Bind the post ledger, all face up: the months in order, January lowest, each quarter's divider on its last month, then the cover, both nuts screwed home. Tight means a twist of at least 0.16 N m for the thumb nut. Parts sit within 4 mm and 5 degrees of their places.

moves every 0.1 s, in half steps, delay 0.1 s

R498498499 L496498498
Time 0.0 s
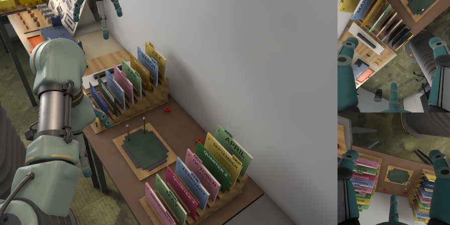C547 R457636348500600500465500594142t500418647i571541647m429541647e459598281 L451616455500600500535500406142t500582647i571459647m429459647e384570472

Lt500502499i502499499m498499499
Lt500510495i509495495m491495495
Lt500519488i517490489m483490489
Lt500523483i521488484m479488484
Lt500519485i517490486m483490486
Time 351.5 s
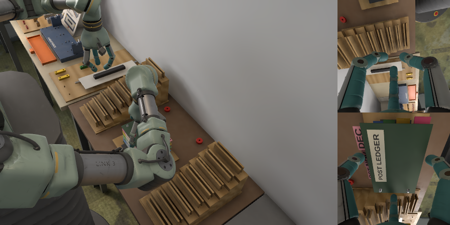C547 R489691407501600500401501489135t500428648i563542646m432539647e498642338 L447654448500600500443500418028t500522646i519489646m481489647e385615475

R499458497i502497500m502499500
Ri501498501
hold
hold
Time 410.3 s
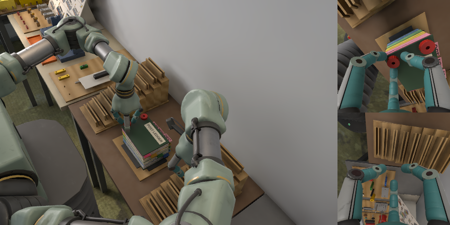C547 R524659346500600500597500522035t500475646i522513646m478513647e513598277 L474690412499600500572500569033t500524647i521488646m479488646e424632462

L498498499500336500500
L497498501500336500500
L497496501500334500500
L497496501500332500500
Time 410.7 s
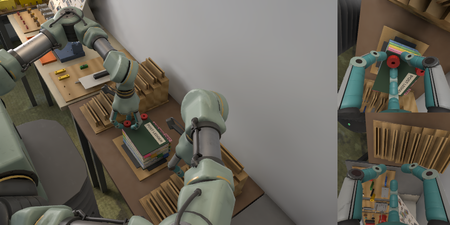C547 R524659346500600500597500522035t500475646i522513646m478513647e513598277 L474690412499600500494500600033t500524647i521488646m479488646e424623461

L497496501500332500500e498444486
L498498499500332500500
L497498501500330500500
L497498501501330498500
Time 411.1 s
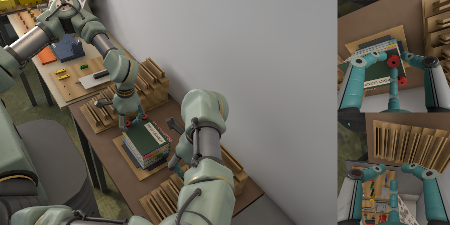C547 R524659346500600500597500522035t500475646i522513646m478513647e513598277 L474690412499600500419500559033t500524647i521488646m479488646e424614459

L496496500501330498500
L496496500501330498500
L496496500498330499500
L497498501498330499500
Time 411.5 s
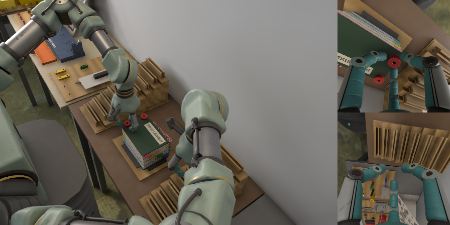C547 R524659346500600500597500522035t500475646i522513646m478513647e513598277 L474690412500600500403500474033t500524647i521488646m479488646e424603454

L497498501498330499500
L497498501500332500500
L497496501500336500500
L497496501500376500500
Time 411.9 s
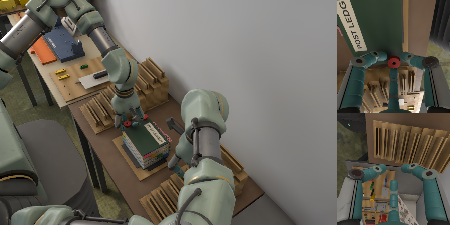C547 R524659346500600500597500522035t500475646i522513646m478513647e513598277 L474690412500600500449500414033t500524647i521488646m479488646e425593447

L499496502501422498500
hold
hold
L497498501500498500500
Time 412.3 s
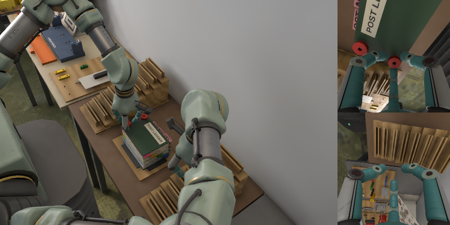C547 R524659346500600500597500522035t500475646i522513646m478513647e513598277 L474690412500600500502500400033t500524647i521488646m479488646e426587440

hold
hold
L496498498500504500500t500496500i497502500m502502500
Lt500488500i490506500m510506500
L496498500500506500500i490506500
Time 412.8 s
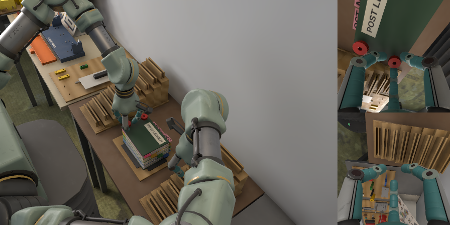C547 R524659346500600500597500522035t500475646i522513646m478513647e513598277 L474690412500600500501500400030t500522647i520488647m480488646e426587440

L497498501500508500500t500499500i495503500m506503500
L497498501500508500500t500495497i497502498m504503497
L497500501500516500500t500489495i490506494m510506494e501518516
L497500501500548500500t500484493i485509491m516509491e496542540
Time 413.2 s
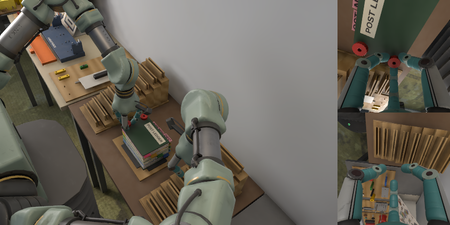C547 R524659346500600500597500522035t500475646i522513646m478513647e513598277 L474690412500600500497500400021t500519648i515491647m483491647e426587441

L497498501500588500500t500483492i484510490m518510490
L497498501500626500500
L497498501500650500500t500485493m517511490
L497498501501662498500
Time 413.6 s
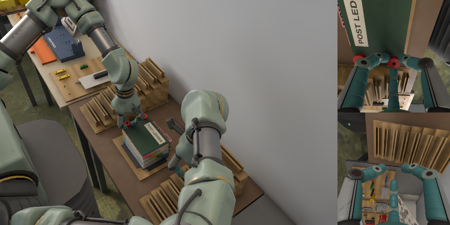C547 R524659346500600500597500522035t500475646i522513646m478513647e513598277 L474690412500600500464500407019t500517647i514491646m484490647e425593447

L497498501498668499500
L499498502498668499500
L499498502500670500500
L499498502501668498500
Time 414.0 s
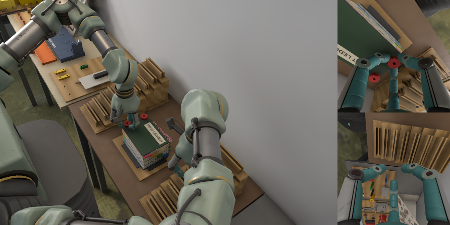C547 R524659346500600500597500522035t500475646i522513646m478513647e513598277 L474690412500600499403500476019t500517647i514491646m484490647e424604454

L500498500501670498500
L498498499500670500500
L498498499500670500500
L498498499500666500500e505576518
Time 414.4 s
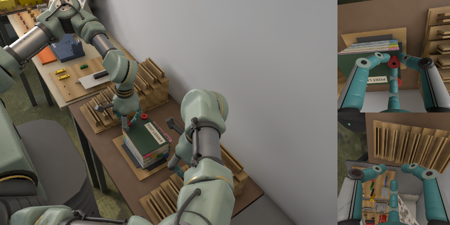C547 R524659347500600500597500522035t500475646i522513646m478513647e513598277 L474690412500600500420500560019t500518647i514492646m484490647e424614459

L498498499500664500500e505566513
L498498499500664500500
L499498497500666500500
L499498497500668500500
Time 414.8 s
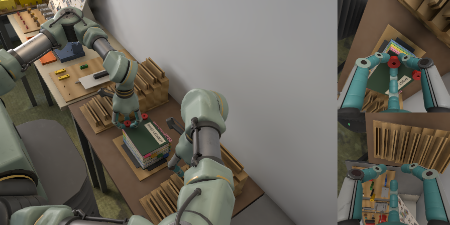C547 R524659347500600500597500522035t500475646i522513646m478513647e513598277 L473690412499600500494500600019t500517647i514492646m484490647e424624461

L499498497500670500500
L497498496500670500500m516512490
L497498496500670500500
L497498496500670500500
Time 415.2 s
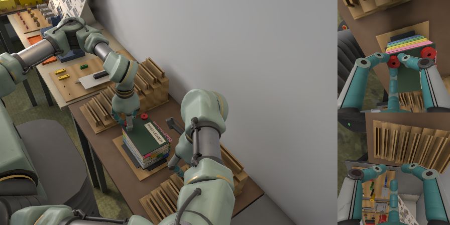C547 R524659347500600500597500522035t500475646i522513646m478513647e513598277 L474690413499600501573500568019t500517647i515491646m484490647e424632462

L497498496500670500500e508574493
L496498498500670500500
L496498498499670502500
L496498498499670502500
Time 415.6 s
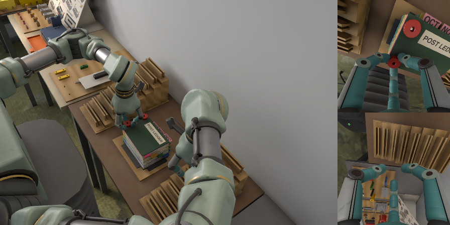C547 R524659347500600500597500522035t500475646i522513646m478513647e513597277 L474690413500600501599500487019t500517647i514491646m484491647e425642462

L496498498500670500500e508568484
L496498498500670500500
L496498498500670500500
L496498498500670500500e512560475
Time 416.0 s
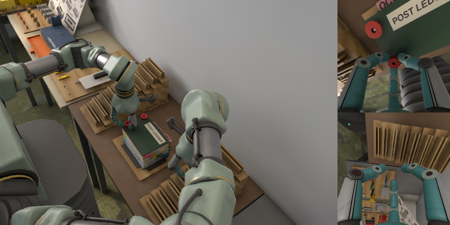C547 R525659346500600500597500522035t500475646i522513646m478513647e513598276 L474690413500600500562500421019t500518647i514491646m484491647e426652460

L496498498500664500500
L498498499500626500500
L497498501500578500500
hold
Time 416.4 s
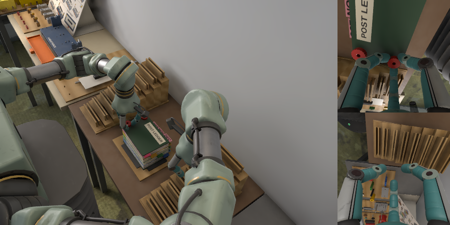C547 R524659346500600500597500522035t500475646i522513646m478513647e513598277 L474690412500600500476500403019t500517647i514491646m484491647e427660457

hold
hold
hold
L496498500500498500500t500488494i488508493m513510492
L496498500500494500500t500495498i495503498m505504498
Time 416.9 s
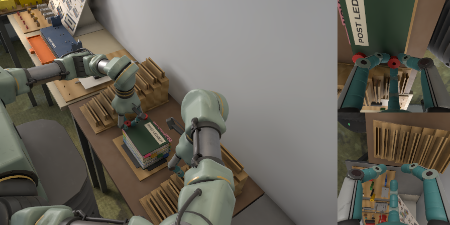C547 R524659346500600500597500522035t500475646i522513646m478513647e513598277 L474691412500600500467500406019t500518647i514491646m484491647e428661456

L496498500501492498500t500501500i501500500m499500500
L496498500501484498500t500502500i502499500m498499500e497490505
L497498501500450500500t500503500i502498500m497499500
L497498501500408500500t500504500i503498500m497498500
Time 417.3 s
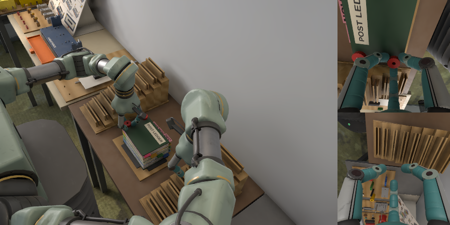C547 R524659346500600500597500522035t500475646i522513646m478513647e513598277 L474690412500600500470500405023t500519647i516491647m482490647e427660457

L497496501500370500500t500505500i505497500m496498500e495458515
L497496501500348500500i504498500m498499500
L497496501500336500500t500502499i502499500
L497496501498332499500
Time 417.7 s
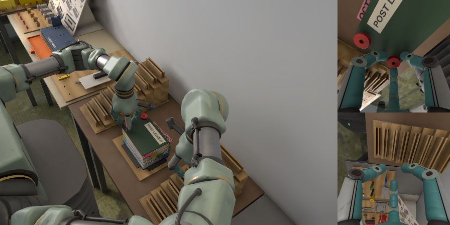C547 R524659346500600500597500522035t500475646i522513646m478513647e513598277 L474690412500600501534501406033t500525647i521488647m479488647e427654459

L498496499498332499500e494442513
L496498498499332497500
L496498498500332500500
L497498501500330500500
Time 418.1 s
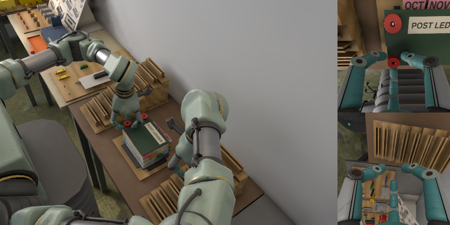C547 R524659346500600500597500522035t500475646i522513646m478513647e513598277 L474690412500600500594500466033t500525646i521488647m479488647e425645461

L497496501500330500500e496442503
L497496501500330500500
L497496501500330500500
L497496501501332498500
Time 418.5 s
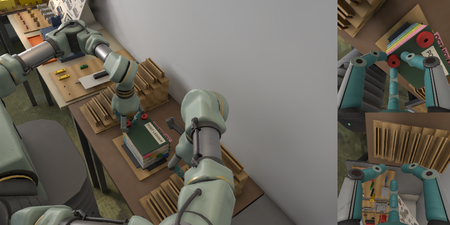C547 R524659346500600500597500522035t500475646i522513646m478513647e513598277 L474690412499600500586500552033t500525646i521488647m479488647e425635462

L497498501501334498500e497452496
L497498501501336498500
L497498501498334499500
L497496501498334499500
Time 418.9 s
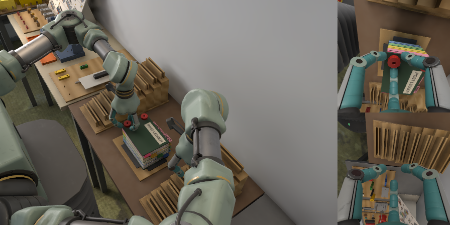C547 R524659346500600500597500522035t500475646i522513646m478513647e513598277 L474690412500600501516500599033t500525646i521488647m479488647e424626462

L498496499498332499500
L498496499500332500500
L498498499500330500500
L497498501500330500500
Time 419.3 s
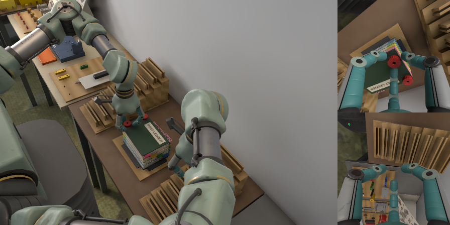C547 R524659346500600500597500522035t500475646i522513646m478513647e513598277 L474690412500600500434500575033t500525646i521488647m479488647e424616460

L497498501500330500500
L497498501498330499500
L497496501500330500500e504442469
L497496501500330500500
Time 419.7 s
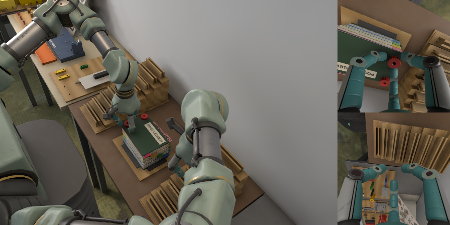C547 R524659346500600500597500522035t500475646i522513646m478513647e513598277 L474690412500600500400500496033t500525646i521488647m479488647e424606455

L496496500500332500500
L497498501500332500500
L496498500501330498500
L497498501501336498500
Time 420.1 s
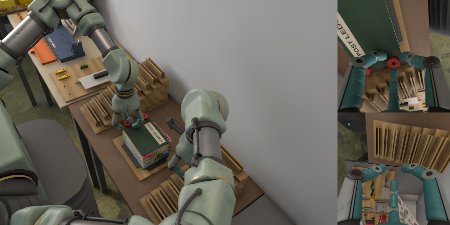C547 R524659346500600500597500522035t500475646i522513646m478513647e513597277 L474690412499600500439500420033t500525646i521488647m479488647e425597449

L497496501501374498500
hold
L497498501500466500500
L496498503
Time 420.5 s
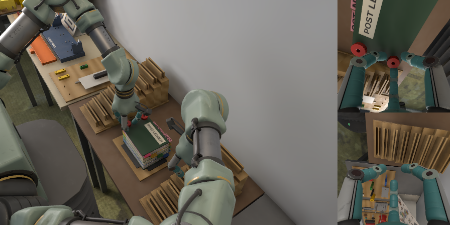C547 R524659346500600500597500522035t500475646i522513646m478513647e513597277 L474690412500600500499500400033t500525646i521488647m479488647e426588441

hold
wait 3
L498498499
hold
hold
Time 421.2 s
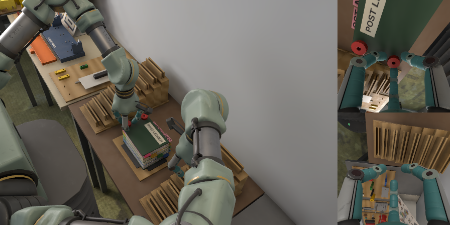C547 R524659346500600500597500522035t500475646i522513646m478513647e513597277 L474690412500600500502500400033t500525646i521488647m479488647e426588441

L498498499500502500500t500493500i493504500m507504500
L497498501500504500500t500488500i489506500m511506500
L497498501500506500500t500488500
L497498501498508499500t500499498i496502497m505502497
L497500501498508499500t500495495i490506492m511506492
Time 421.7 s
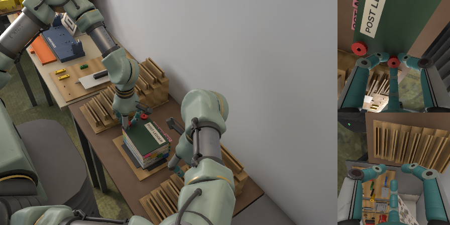C547 R524659346500600500597500522035t500475646i522513646m478513647e513597277 L474690412500600500500500400021t500518648i516490649m483490649e426588441

L497500501498514499500t500490493i484509489m517509489
L498498499500548500500i485509491e496540536
L498496499501588498500i486508492m516507491
L498496499501628498500
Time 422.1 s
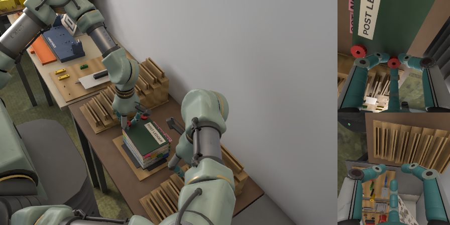C547 R524659347500600500597500522035t500475646i522513646m478513647e513597277 L474691412500600500492500400020t500518645i515491646m484492646e426589443

L497496501501650498500
L497496501500662500500
L497496501500666500500
L498496499500668500500
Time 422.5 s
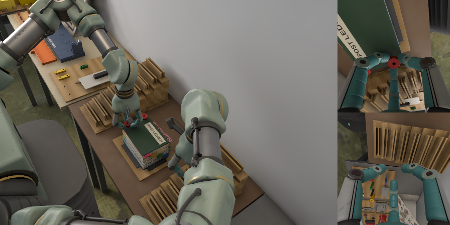C547 R524659347500600500597500522035t500475646i522513646m478513647e513598277 L474691412500600500422500437020t500518645i515491646m484492646e424599451

L498496499500670500500
L498496499500670500500
L499496502500670500500
L500496500500670500500
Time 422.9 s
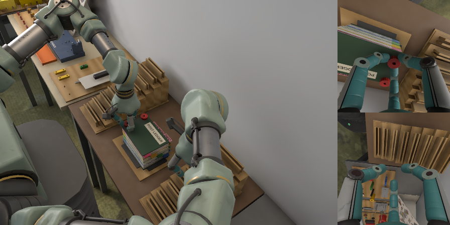C547 R524659347500600500597500522035t500475646i522513646m478513647e513598277 L474691412500600500402500520020t500518645i515491646m484492646e424609457

L500496500500670500500
L498496499500670500500e502574519
L497496501500668500500
L498496499500666500500m516505492e500560513
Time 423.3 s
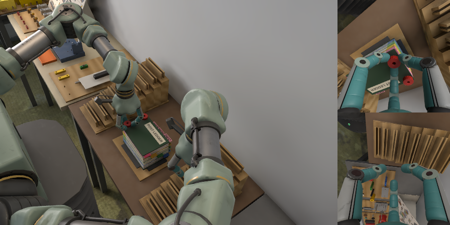C547 R524659346500600500597500522035t500475646i522513646m478513647e513598277 L474691412499600500444500583020t500518645i516492646m484492646e424619460

L500496500501664498500
L498496499501666498500
L498496499500666500500
L498498499500668500500
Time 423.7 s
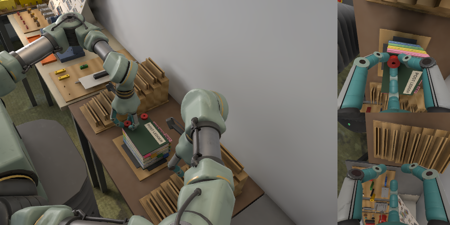C547 R524659347500600500597500522035t500475646i522513646m478513647e513598277 L474691412500600500527500596020t500518645i516492646m485491646e424628462

L498498499500670500500e505568498
L498498499500670500500
L498496499500670500500
L498496499500670500500e506572492
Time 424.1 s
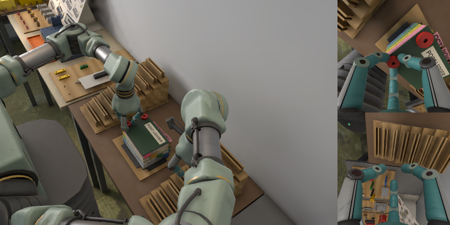C547 R524659347500600500597500522035t500475646i522513646m478513647e513598277 L474691412500600500595500530020t500517645i516491646m485491646e425638462

L498496499500670500500i484507492m515508492
L498498499500670500500
L498496499500670500500
L498498499500670500500e510566480
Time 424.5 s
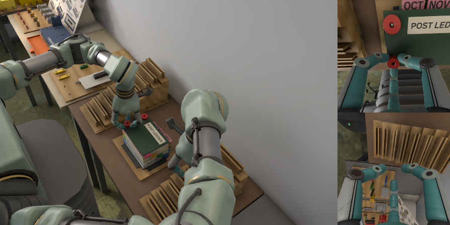C547 R524659347500600500597500522035t500475646i522513646m478513647e513598277 L474691412500600500584500445020t500517645i516490646m484491646e426648461

L498498499500670500500
L498498499500670500500
L497496501500664500500i485509492m517506492
L497498501500624500500
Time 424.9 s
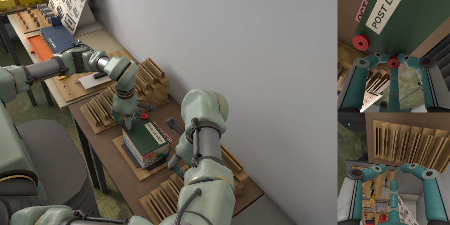C547 R524659346500600500597500522035t500475646i522513646m478513647e513598277 L474691412500600500510500401020t500517645i515490646m483492646e427656458

L497496501500576500500
hold
hold
hold
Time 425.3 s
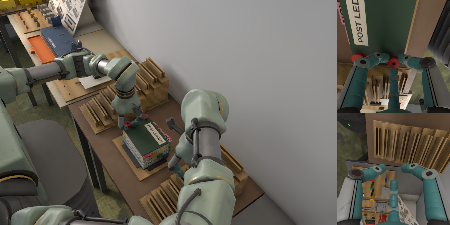C547 R524659346500600500597500522035t500475646i522513646m478513647e513598277 L474691412500600500467500406020t500518645i515491646m483492646e428660456

hold
L497496501501498498500t500492497i488506494m514505494
L497496501501496498500t500497499i495503498m506502498
L497496501500494500500t500501500i501500500m499500500
L497498501500486500500t500502500i502499500m498499500
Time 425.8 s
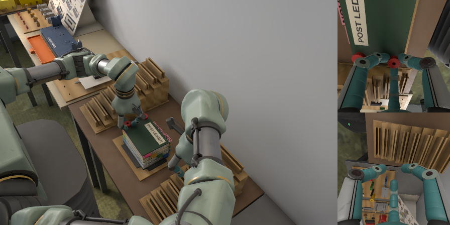C547 R524659346500600500597500522035t500475646i522513646m478513647e513598277 L474691412500600500468500405021t500518646i516491646m483491647e428660456

L498498499498450499500t500503500i503498500m498498500
L498498499498408499500m498498500
L498498499498368499500
L498498499500346500500t500501500i502499500m498499500
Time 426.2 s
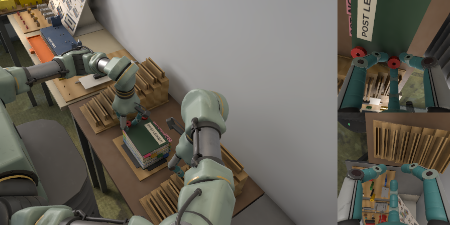C547 R524659346500600500597500522035t500475646i522513646m478513647e513598277 L474691412500600500486500401027t500521646i518489646m481490647e427659457

L497496501500336500500t500501500i502499500m499499500
L497496501501332498500t500502500e491440518
L498496499499332497500t500501500
L497496496499330497500m499504499
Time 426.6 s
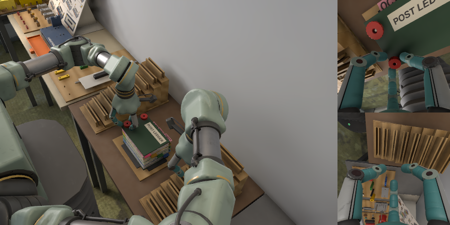C547 R524659347500600500597500522035t500475646i522513646m478513647e513598277 L474691413500600501563501422032t500523646i520488646m480484647e426649460

L498496495498330499500m498506499
L499496493498330499500m495510500e498442504
L502496492498330499500m491513501
L499498497498330499500t500501500
